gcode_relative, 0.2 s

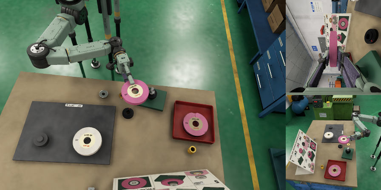R 604 432 151, 83 56 1, 1 0 -100, 20. Camera 1104 543 951, -49 -5 -87, -22 97 7

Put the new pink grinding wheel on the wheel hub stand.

G91 G1 X-17.8 Y17.8 Z0.0 A-0.3 B0.4 C1.7 S0.3
